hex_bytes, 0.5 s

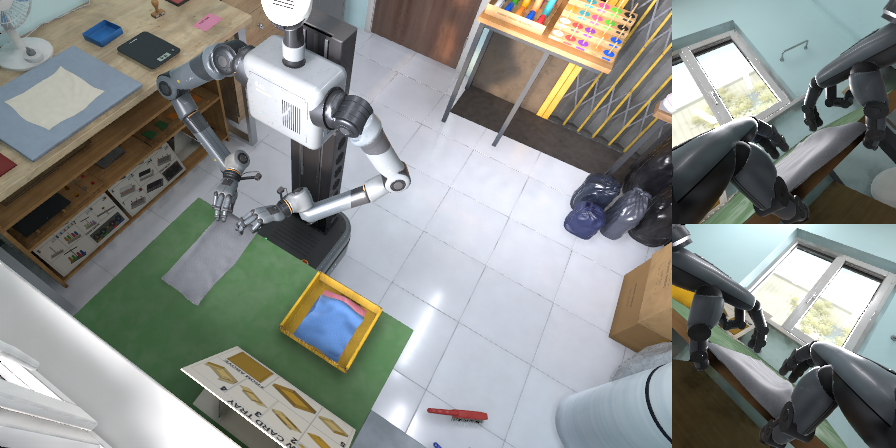R -299 1263 814, -15 67 -73, -12 -74 -66, 68, tips 17 0 123, 27 84 125, 6 84 125, -13 40 67. L -213 1261 756, -61 66 -44, 54 75 38, 69, tips 17 2 124, 27 -84 125, 6 -83 124, -13 -40 66. Base. Camera 1274, 7 84 53, 100 -8 0

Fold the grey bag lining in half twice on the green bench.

7E77927608008008008438008008007E970A8018006FB8028008008007EE8747578008008007C88008008007E98F68018008EF802800800800800800800
